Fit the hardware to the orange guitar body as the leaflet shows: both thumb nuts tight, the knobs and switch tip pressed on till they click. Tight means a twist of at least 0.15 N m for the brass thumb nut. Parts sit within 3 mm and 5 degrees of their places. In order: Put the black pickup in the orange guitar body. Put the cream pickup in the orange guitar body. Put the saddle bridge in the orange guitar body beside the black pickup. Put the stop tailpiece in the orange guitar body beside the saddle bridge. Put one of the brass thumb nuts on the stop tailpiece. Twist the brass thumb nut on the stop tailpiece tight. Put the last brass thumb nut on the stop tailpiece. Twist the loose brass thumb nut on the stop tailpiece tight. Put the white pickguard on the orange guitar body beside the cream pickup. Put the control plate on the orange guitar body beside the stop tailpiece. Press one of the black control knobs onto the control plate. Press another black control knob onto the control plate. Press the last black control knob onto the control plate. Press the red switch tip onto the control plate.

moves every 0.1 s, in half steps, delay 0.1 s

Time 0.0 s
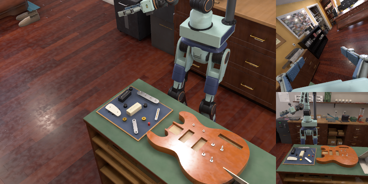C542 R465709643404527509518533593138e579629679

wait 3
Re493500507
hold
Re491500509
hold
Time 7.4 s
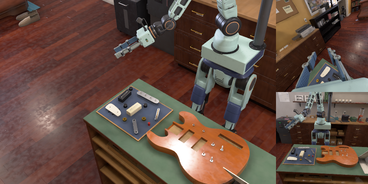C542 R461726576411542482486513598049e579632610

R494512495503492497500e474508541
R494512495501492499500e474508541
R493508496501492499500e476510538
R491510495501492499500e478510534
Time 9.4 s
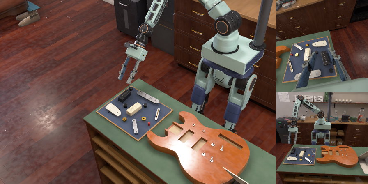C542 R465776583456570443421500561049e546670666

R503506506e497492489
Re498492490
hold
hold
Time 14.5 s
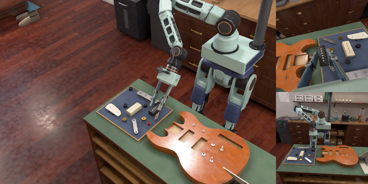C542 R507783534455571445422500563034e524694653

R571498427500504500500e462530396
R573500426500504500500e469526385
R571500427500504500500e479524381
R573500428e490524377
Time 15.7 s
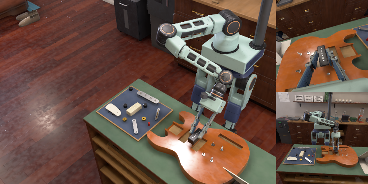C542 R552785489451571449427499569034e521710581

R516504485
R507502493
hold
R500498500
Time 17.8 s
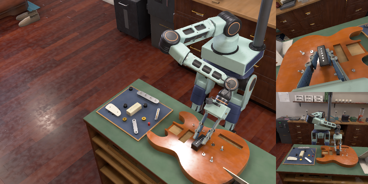C542 R554789485448567447428501570034e524715573

R499508499507500495500
R500508500
R500510500
R500510500
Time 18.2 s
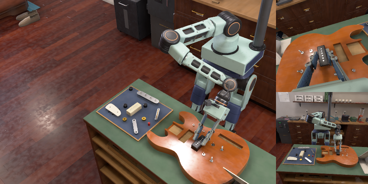C542 R554791485450570449428500570034e524714573

R500510500e496512502
R500510500
R500508500
R501504501
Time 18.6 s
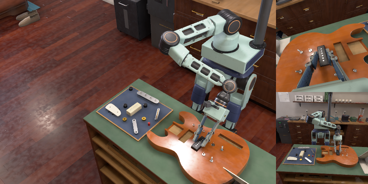C542 R554793485450570449428500570034e524716573

R500500500
hold
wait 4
R501500501501500499515
R501500501501500499505
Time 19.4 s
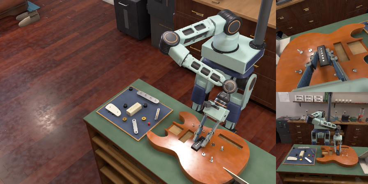C542 R554793485450570449428500570034e524716573

hold
hold
R500500500500500500504
hold
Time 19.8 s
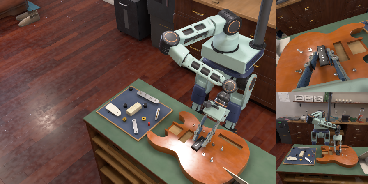C542 R554793485451571449428500570040e524716573

hold
hold
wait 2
R500488500
R499474501500500500509
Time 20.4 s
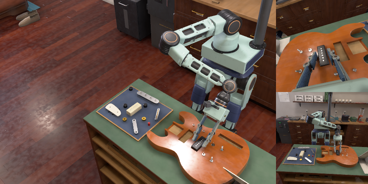C542 R554792485451571449428500570043e524716573

R492466506
R484464515e487476526
R463468534e477478552
R445474555499500501500e469474579
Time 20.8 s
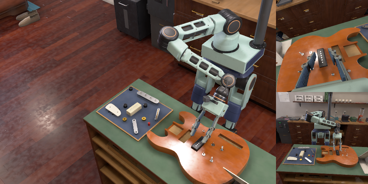C542 R552785487451571449428500570052e522712576

R431482567e467474599
R426486573499500501500e472476612
R423492576499502501500e479478616
R423496576499502501500e487480618
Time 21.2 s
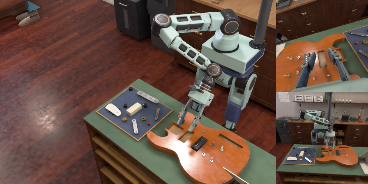C542 R536782503450570448428500570052e516706597

R423496576e497480619
R423498576499502501500e504480620
R424500575497502503500e513482617
R423502576e523482615
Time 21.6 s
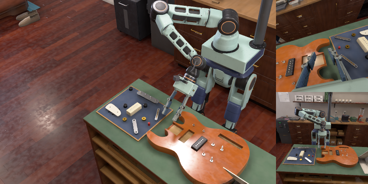C542 R519781519449568448429500570052e515702624

R423502576499500501500e531482612
R423502576497502503500e536484600
R423504576497502503500e540486593
R423506576e544488586
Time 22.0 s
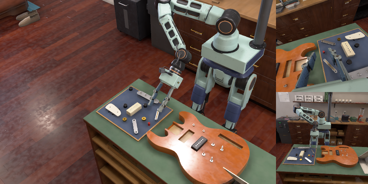C542 R502782536447567447430500571052e521698648

R427508572499500501500e542488573
R433510568e538490559
R443508557e530492544
R457510545500502500500e520496526
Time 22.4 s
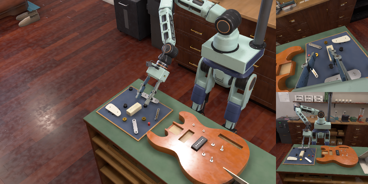C542 R487784552447566447429500571052e530695664

R472508528
R482504516
R493502507
hold
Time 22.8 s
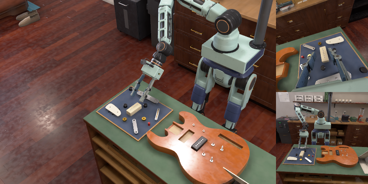C542 R481785557446566447430500571052e533694669

hold
hold
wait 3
R491504492500500500497
R482510484
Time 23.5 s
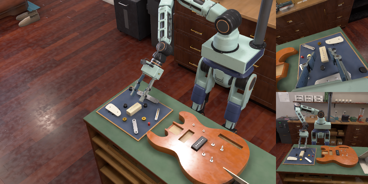C542 R481785557446566447430500571052e533694669

R478524477
R476536476
R485542484
R496544496
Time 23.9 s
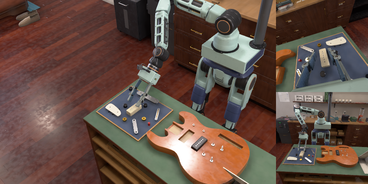C542 R476791552446566447430500571049e529699664

R500532500e499546510
R500522500e502542510
hold
hold
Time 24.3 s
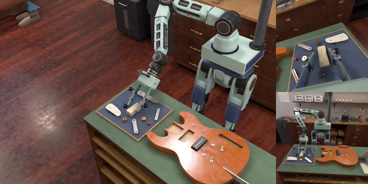C542 R476798552446566447430500571049e528708665

R500500500
R500502500500498500475
R500500500
hold
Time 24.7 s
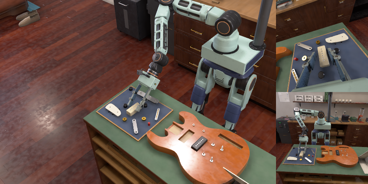C542 R476798552447566447429500571045e528709665

hold
hold
hold
R500494500
R500482500
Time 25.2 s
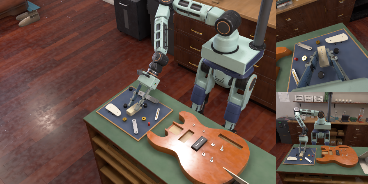C542 R476798552447566447429500571034e528709665

R500468500
R503454500
R503454500
R500466500
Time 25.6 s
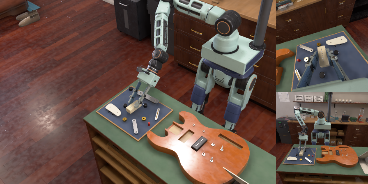C542 R476791552447566447429500571034e529702665

R497482500
hold
R500498500
hold
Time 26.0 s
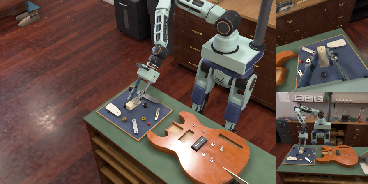C542 R476786552447566447429500571034e530696664

hold
R510498492
R520496483
R540494468e488514489
R554494455
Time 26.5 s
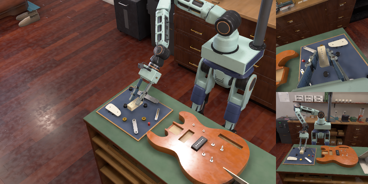C542 R479786550447566447429500571034e529696663

R567494444
R575494435
R576494434e466524437
R578494435e466526434
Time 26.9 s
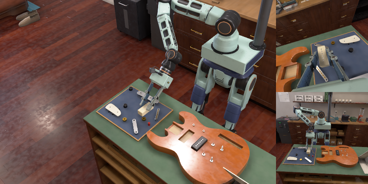C542 R494784537446566447429500571034e524700655

R578496435500498500500e468524422
R578498435e470522414
R579500434e473524405
R579500434e478526399
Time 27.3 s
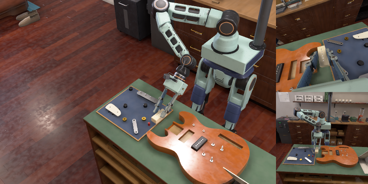C542 R511784523447566447429500570034e517706638

R579502434500498500500e485522395
R578502435e493522391
R572506441e501524395
R565508446e507526403
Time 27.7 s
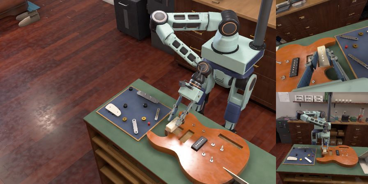C542 R530785507447566446429500570034e513712609

R553508454499498499500e509522427
R542510465e511516443
R527506479e508512464
R516504488e506508476
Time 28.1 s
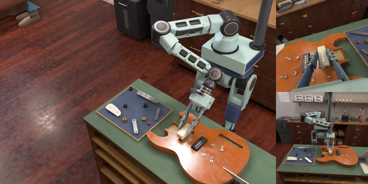C542 R539786499448566446428500569034e515716597

R507502495e504506490
R501500499
hold
hold
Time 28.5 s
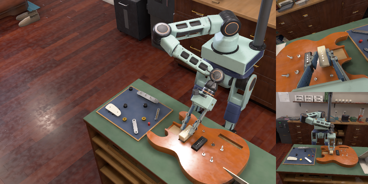C542 R541787498448566445428501569034e516717594

hold
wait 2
R500500500499500504500
R500502500493500507500
R501504501493500507500
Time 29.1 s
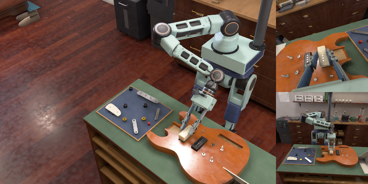C542 R541787498447564445428500569034e516717594

R501506501495500506500
R501508501
R500508500
R501508501
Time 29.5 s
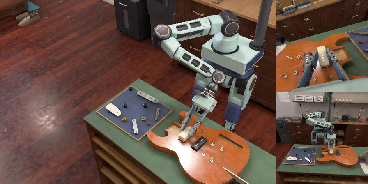C542 R541789498444560443428500569034e516719593

R503506503501500499500
R501504501504500496500
R499504499507500493500e496502507
R499506499505500494500
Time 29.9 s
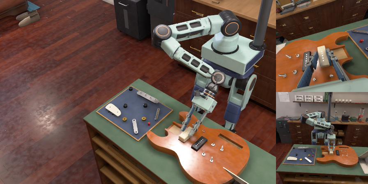C542 R541790498446563444428500569034e516719593

R500510500
R500510500
R500508500
R500508500
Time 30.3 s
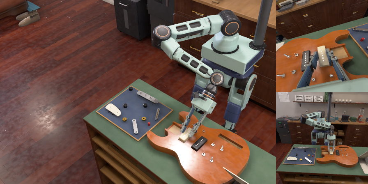C542 R541792498447564445428500569034e516720593

R500510500
R500508500
hold
hold
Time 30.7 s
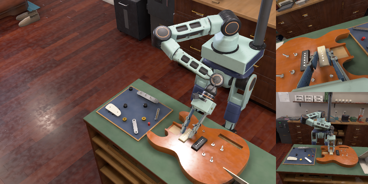C542 R541793498447564445428500569034e516720593

R500502500501500499514
R500500500501500499509
hold
hold
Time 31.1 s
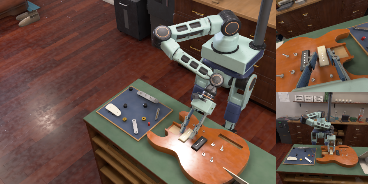C542 R541793498447565445428500569043e516720593

hold
R499488501
R499476501500500500509e500486506
R496468504
R491468513500498500500e494480527
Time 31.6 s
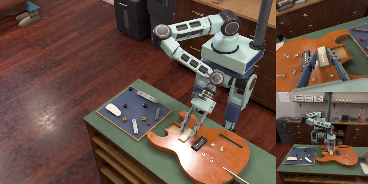C542 R541791498447565445428500569043e516718594

R476472535500494500500e489476563
R462480557500488500500e485466605
R451488575500478500500e493456648
R447494582500470500500e509450678
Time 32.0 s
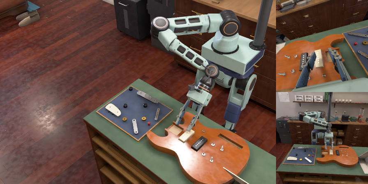C542 R536785506450565443425500566052e514712607

R446498586501468499500e530442681
R448502588501466499500e552442666
R446506586501466499500e563458660
R446508586501466499500e569470633
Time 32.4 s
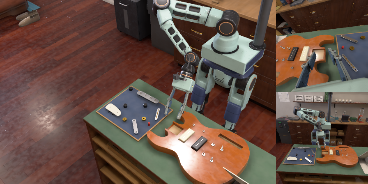C542 R524784524465566433411499546052e520701645

R449510580501470499500e563466595
R453512573501474499500e549454553
R462512557499484499500e532454521
R468512544500492500500e519464506
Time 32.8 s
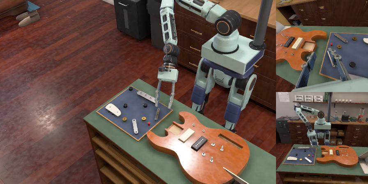C542 R513787542481567428403500525052e533693667

R482510529e510482501
R488508516500500500500e504492501
R496506507
hold
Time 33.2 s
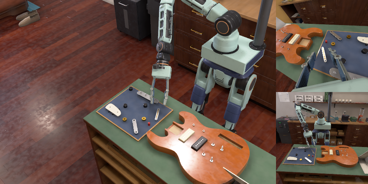C542 R508789550484567427402500522052e536688668

R500500500
hold
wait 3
R497504489500500500475
R496510478
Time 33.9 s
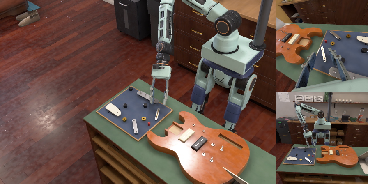C542 R508789550484567427402500522052e536688668

R493524469
R491538468
R496546480
R500544494
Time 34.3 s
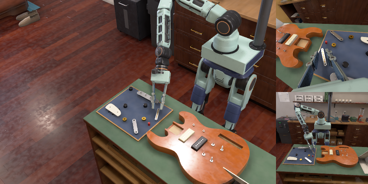C542 R506794544484567427402500522027e530695664

R500532500e495546509
R500520500e499534510
R500510500e500518506
hold
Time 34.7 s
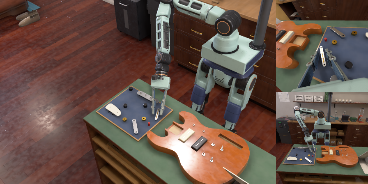C542 R506802543484567427402500522027e529705666

hold
R500500500500500500473
hold
hold
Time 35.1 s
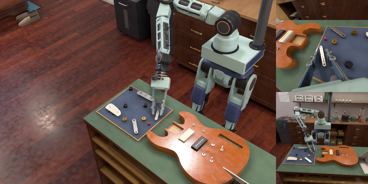C542 R506802543484567427402500522025e529706666

hold
hold
hold
R500496500
R500488500
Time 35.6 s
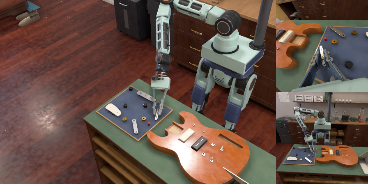C542 R506802543484567427402500522012e529706666

R501476501
R501460501
R500452500
R499462499
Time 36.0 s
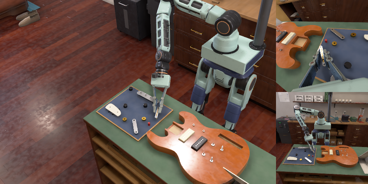C542 R506797543484567427402500522012e530700666

R500476500
R500488500
R500496500
hold
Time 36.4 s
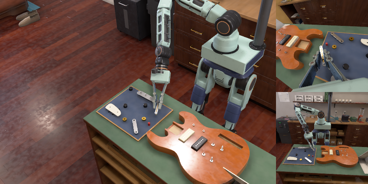C542 R506791543484567427402500522012e531693664

hold
R507496493
R516492479
R533488460500502500500
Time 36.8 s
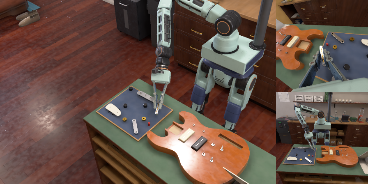C542 R507790542484567427402500522012e531693664

R550486442500506500500
R562484429501514501500
R564484423500520500500
R567486420499524501500e451602420
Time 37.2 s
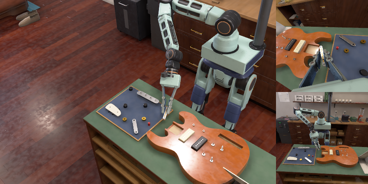C542 R520787526477567430405500531012e523710657

R567488420499524501500
R568490422500524500500e458574362
R567494423500524500500e470560343
R566498422500524500500e485546329
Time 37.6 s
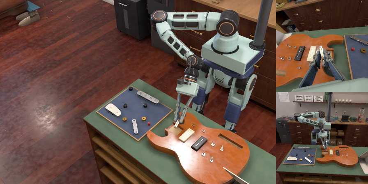C542 R533785511466567434411500546012e515723638

R565498419500524500500e501538326
R568498422501524501500e521524319
R567502423500524503500e534492326
R564504426499520501500e545466343
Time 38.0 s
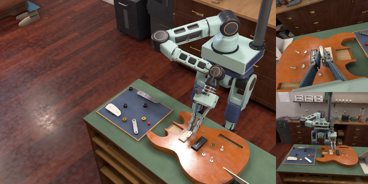C542 R548784494454567442421500562012e515731600

R560504430500514500500e552466371
R551506444500508500500e546468404
R539508457e538472434
R526506472e521484465
